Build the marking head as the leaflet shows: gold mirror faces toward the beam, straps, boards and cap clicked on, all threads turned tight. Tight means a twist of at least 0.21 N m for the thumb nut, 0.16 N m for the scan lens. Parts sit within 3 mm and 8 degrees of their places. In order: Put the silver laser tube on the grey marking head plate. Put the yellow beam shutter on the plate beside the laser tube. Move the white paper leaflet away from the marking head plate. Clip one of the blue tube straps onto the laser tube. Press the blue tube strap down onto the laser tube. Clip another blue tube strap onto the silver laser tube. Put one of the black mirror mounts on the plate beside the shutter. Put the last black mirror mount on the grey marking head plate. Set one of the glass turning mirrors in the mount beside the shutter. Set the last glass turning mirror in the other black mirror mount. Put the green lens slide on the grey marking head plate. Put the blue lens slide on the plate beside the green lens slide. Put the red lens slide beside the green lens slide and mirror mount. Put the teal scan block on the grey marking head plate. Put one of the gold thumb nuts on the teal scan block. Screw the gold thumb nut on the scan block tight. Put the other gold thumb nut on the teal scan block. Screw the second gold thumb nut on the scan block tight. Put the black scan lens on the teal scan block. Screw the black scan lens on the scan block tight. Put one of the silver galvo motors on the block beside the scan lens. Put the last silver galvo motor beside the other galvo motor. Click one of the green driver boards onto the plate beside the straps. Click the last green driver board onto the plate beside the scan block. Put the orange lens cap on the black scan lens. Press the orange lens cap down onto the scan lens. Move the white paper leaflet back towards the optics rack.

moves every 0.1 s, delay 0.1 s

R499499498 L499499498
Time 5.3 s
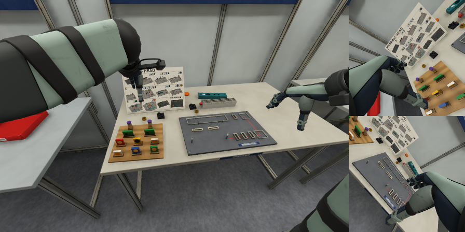C540 R581558321500600500476500597081t513490603i518589604m503589605r489590602e540504257 L470557352500600500523500403081t513510603i518411604m503411605r489410602e454514260 E487540

R499497499 L499497498
R499491499e500492501 L499491499e500493501
R499483498e500483501 L499483499e500484502
R499476498e500478501 L499476498e500479501
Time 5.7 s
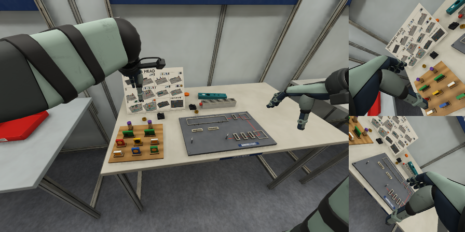C540 R580557321500600500476500597081t513490603i518589604m503589605r489590602e540505257 L470557352500600500523500403081t513510603i518411604m503411605r489410602e455515260 E487540

R499472498e502478499 L499473498e502479501
R499474498e501478500 L499475498e502479501
R500477499e500479501 L500477499e501479501
R499479499e500479502 L500479499e500480501
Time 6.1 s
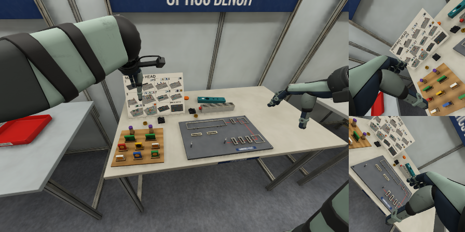C540 R580556320500600500476500597081t513490603i518589604m503589605r489590602e540505257 L470556352500600500523500403081t513510603i518411604m503411605r489410602e455515260 E487540

R499478499e500479501 L499478499e500480501
R499479498e500479501 L499479498e499480501
R499481498e499479502 L498481498e498480501
R499487498e498482504 L499487498e497482502
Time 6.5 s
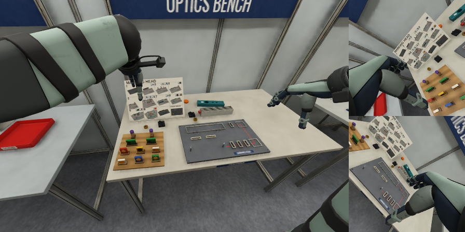C540 R581556320500600500476500597081t513490603i518589604m503589605r489590602e540505257 L470556352500600500523500403081t513510603i518411604m503411605r489410602e455515260 E487540

hold
hold
hold
hold
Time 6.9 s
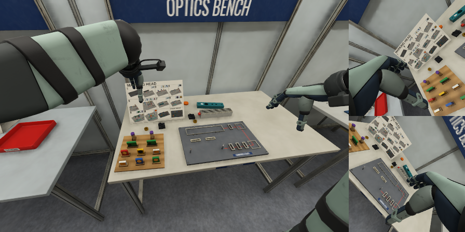C540 R581558321500600500476500597081t513490603i518589604m503589605r489590602e540504258 L470557352500600500523500403081t513510603i518411604m503411605r489410602e454514260 E487540

hold
L490504491500502500500
L480511484500505500500
L468517475500508500500
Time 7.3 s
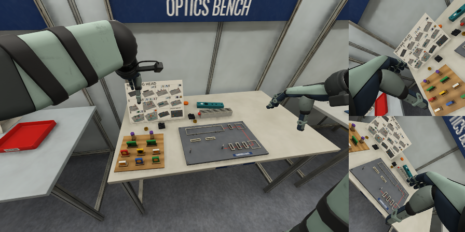C540 R580558320500600500476500597081t513490603i518589604m503589605r489590602e539504257 L467559350500600500521500402081t513510603i518411604m503411605r489410602e452513259 E487540

L460522467500511500500
L455525461500512499500
L454526459500513499500
L454527459500513500500e441510467
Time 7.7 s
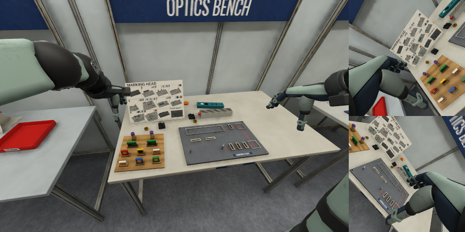C540 R580558320500600500476500597081t513490603i518589604m503589605r489590602e540504258 L451569337500600500506500400081t513510603i518411604m503411605r489410602e431510248 E487540

L453527460500512500500e434523470
L452528460500512500500e429539473
L452529461499512500500e430552473
L454530460499512500500e438561472
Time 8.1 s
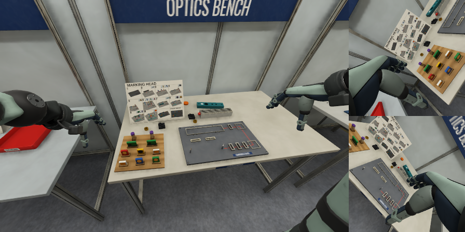C540 R581558321500600500476500597081t513490603i518589604m503589605r489590602e540504258 L431580320500600501487501401081t513510603i518411604m503411605r489410602e403519234 E487540

L456530459500512500500e447569471
L458530460500513500500e458573471
L458530461499512500500e471571473
L456530461499512501500e482566471
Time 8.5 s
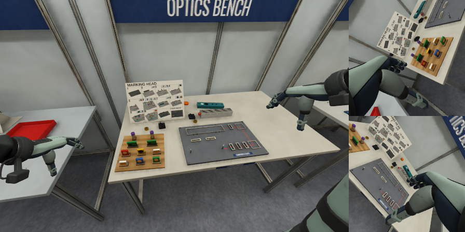C540 R581558321500600500476500597081t513490603i518589604m503589605r489590602e541504258 L413594304501600501469501405081t513510603i518411604m503411605r489410602e380548221 E487540

L458529462499512501500
L468522470500509500500
L480513480500506500500
L486508486499504501500
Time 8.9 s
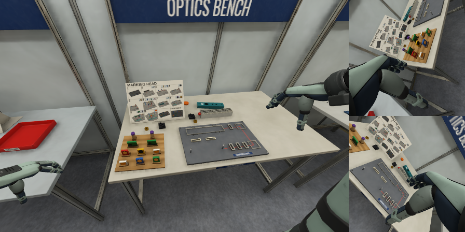C540 R581558321500600500476500597081t513490603i518589604m503589605r489590602e541504258 L397605290501600501456501410081t513510603i518411604m503411605r489410602e376573210 E487540

L487507487499504501500
Re501500500 L486508487500504500500e502507492
L485509486500504500500e502504488
L482512483499505500500e503501486
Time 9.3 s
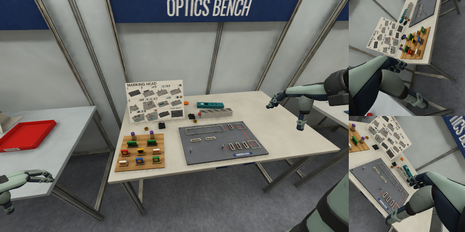C540 R581558321500600500476500597081t513490603i518589604m503589605r489590602e541504258 L390608285500600501450501413081t513510603i518411604m503410605r489410602e376578206 E487540

L480512481500506500500e502500486
L480514479500506500500e504500485
L478514478500507501500e503496486
Re500501501 L473517474500508501500e504491487
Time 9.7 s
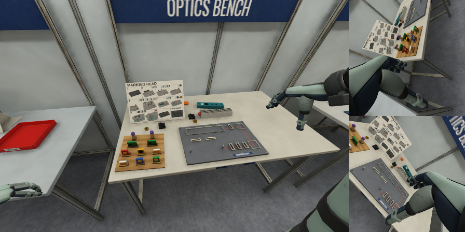C540 R581558321500600500476500597081t513490603i518589604m503589605r489590602e541505258 L382615277501600501443501418081t513510603i518411604m503411605r489410602e378579200 E487540

L471518473500508500500e503490490
L477514478499506500500e502491496
L486508486499504501500e500493499
Le500495499
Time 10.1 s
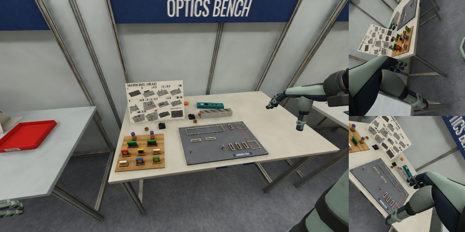C540 R581558321500600500476500597081t513490603i518589604m503589605r489590602e541504259 L371621267501600500435501424081t513510603i518411604m503411605r489410602e379575196 E487540

L501499499500501500500
L502499499
hold
hold
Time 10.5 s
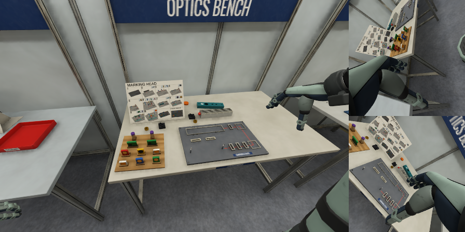C540 R581558321500600500476500597081t513490603i518589604m503589605r489590602e541505258 L370621266500600500434500425081t513510603i518411604m503410605r489410602e379574196 E487540

hold
hold
R503500499 L503499499
R503500498
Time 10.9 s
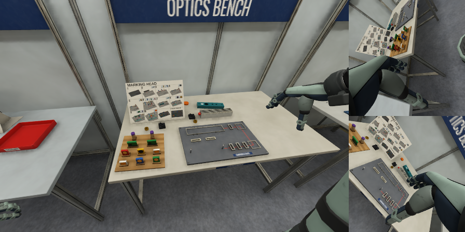C540 R581558321500600500476500597081t513490603i518589604m503589605r489590602e541505258 L370621266501600500434500425081t513510603i518411604m503411605r489410602e379574196 E487540

hold
hold
L501499499
hold
B503496502
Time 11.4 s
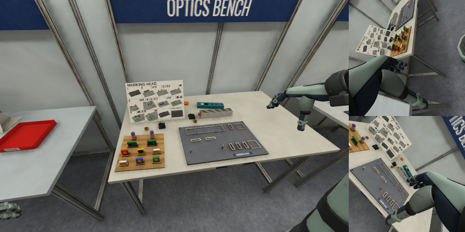C540 R581558321500600500476500597081t513490603i518589604m503589605r489590602e541504258 L370621266500600500434500425081t513510603i518411604m503410605r489410602e379574196 E487540

B510487506
B518477511
B526467516
R506503506 B532459519
